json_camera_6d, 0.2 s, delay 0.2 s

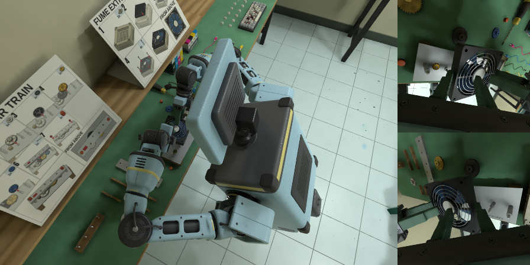R -91 -62 1117, -19 86 48, 27 -43 87, 42. L -123 19 1072, 17 -3 98, 27 -96 -8, 42. Base. Camera 1892, 0 -48 -88
{"right": {"position": [-0.091, -0.062, 1.117], "rotation": [-0.946, -0.288, 0.150, 0.267, -0.425, 0.865], "gripper": 0.042}, "left": {"position": [-0.123, 0.019, 1.072], "rotation": [-0.948, -0.279, 0.155, 0.270, -0.960, -0.081], "gripper": 0.042}, "base": [0.000, 0.000, 0.000]}

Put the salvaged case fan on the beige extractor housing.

{"right": {"position": [-0.093, -0.058, 1.114], "rotation": [-0.946, -0.289, 0.147, 0.260, -0.406, 0.876], "gripper": 0.040}, "left": {"position": [-0.120, 0.014, 1.074], "rotation": [-0.946, -0.283, 0.156, 0.269, -0.958, -0.104], "gripper": 0.040}, "base": [-0.001, -0.014, -0.009]}
